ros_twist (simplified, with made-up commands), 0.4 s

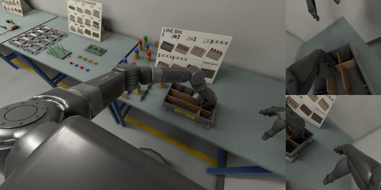R 426 -329 1025, 0 0 -100, 100 1 0, 96, tips 15 -12 123, 21 106 124, 4 106 125, -13 107 122, -28 104 102. L 486 -116 905, -4 -3 -100, -21 98 -2, 0, tips 14 -37 124, 24 -50 126, 7 -54 125, -10 -42 59, -21 -40 54. Base. Head 28 56. Camera 55 30 1475, 49 26 -83, 47 -88 0

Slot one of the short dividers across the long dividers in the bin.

right_twist: {linear: {x: 0.000, y: 0.000, z: 0.000}, angular: {x: 0.00, y: 0.00, z: 0.00}}
right_gripper: {position: 0.096}
right_thumb: {thumb_x: 0.000, thumb_y: 0.000, thumb_z: 0.000}
right_index: {index_x: 0.000, index_y: 0.000, index_z: 0.000}
right_middle: {middle_x: 0.000, middle_y: 0.000, middle_z: 0.000}
right_ring: {ring_x: 0.000, ring_y: 0.000, ring_z: 0.000}
right_little: {little_x: 0.000, little_y: 0.000, little_z: 0.000}
left_twist: {linear: {x: 0.000, y: 0.001, z: 0.003}, angular: {x: 0.00, y: 0.00, z: 0.00}}
left_gripper: {position: 0.007}
left_thumb: {thumb_x: -0.005, thumb_y: 0.024, thumb_z: 0.005}
left_index: {index_x: 0.002, index_y: -0.016, index_z: 0.005}
left_middle: {middle_x: 0.002, middle_y: -0.013, middle_z: 0.003}
left_ring: {ring_x: 0.000, ring_y: 0.000, ring_z: 0.000}
left_little: {little_x: 0.000, little_y: 0.000, little_z: 0.000}
cmd_vel: {linear: {x: 0.000, y: 0.000}, angular: {z: 0.000}}
head: {pan: 0.00, tilt: 0.00}
